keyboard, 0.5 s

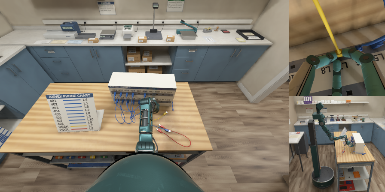R 57 730 537, -2 67 75, -69 -55 47, 13, tips 0 -8 153, 18 11 154, -14 8 152. Base. Head 0 50. Camera 807, 0 76 64, 100 0 0

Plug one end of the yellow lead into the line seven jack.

> w4 x13
